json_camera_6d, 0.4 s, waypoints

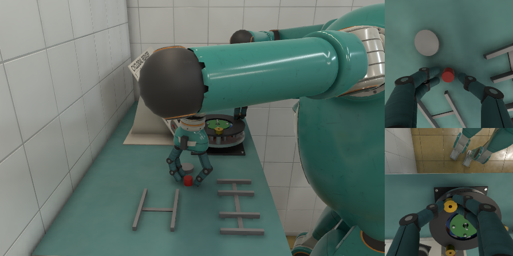R 155 -49 1025, 1 94 35, 1 35 -94, 15, tips 0 -16 144, 12 15 146, -12 18 147. L -9 128 793, -6 90 43, 87 26 -42, 34, tips 0 26 146, 12 -25 146, -12 -25 147. Base. Camera 452, 0 -92 -39
{"right": {"position": [0.155, -0.049, 1.025], "rotation": [1.000, -0.008, 0.004, 0.006, 0.352, -0.936], "gripper": 0.015, "thumb": [0.000, -0.016, 0.144], "index": [0.012, 0.015, 0.146], "middle": [-0.012, 0.018, 0.147]}, "left": {"position": [-0.009, 0.128, 0.793], "rotation": [0.489, -0.348, 0.800, 0.870, 0.258, -0.420], "gripper": 0.034, "thumb": [0.000, 0.026, 0.146], "index": [0.012, -0.025, 0.146], "middle": [-0.012, -0.025, 0.147]}, "base": [0.000, 0.000, 0.000]}

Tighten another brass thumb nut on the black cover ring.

{"right": {"position": [0.156, -0.049, 1.023], "rotation": [0.598, 0.312, -0.738, -0.801, 0.196, -0.566], "gripper": 0.001, "thumb": [0.000, 0.001, 0.136], "index": [0.012, 0.003, 0.142], "middle": [-0.012, -0.001, 0.139]}, "left": {"position": [-0.009, 0.128, 0.793], "rotation": [0.489, -0.347, 0.800, 0.870, 0.257, -0.420], "gripper": 0.034, "thumb": [0.000, 0.025, 0.145], "index": [0.012, -0.025, 0.146], "middle": [-0.012, -0.025, 0.147]}, "base": [0.000, 0.000, 0.000]}
